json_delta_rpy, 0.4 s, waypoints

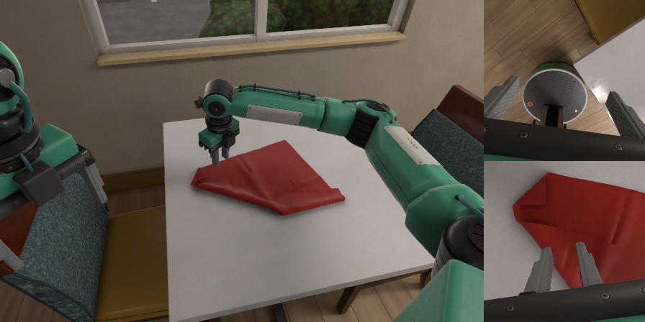R 637 -421 867, 7 -6 -100, -16 -99 5, 29. L 567 17 1112, 0 0 -100, 0 -100 0, 110. Camera 242 79 1428, 40 -62 -67, -84 -54 0

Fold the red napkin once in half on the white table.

{"right": {"position": {"x": -78.2, "y": -70.0, "z": 10.4}, "rotation": {"roll": 1.5, "pitch": 3.1, "yaw": 32.4}, "grip": 0.24}, "left": {"position": {"x": 0.4, "y": 0.1, "z": -0.1}, "rotation": {"roll": -0.1, "pitch": -0.1, "yaw": 0.0}}}
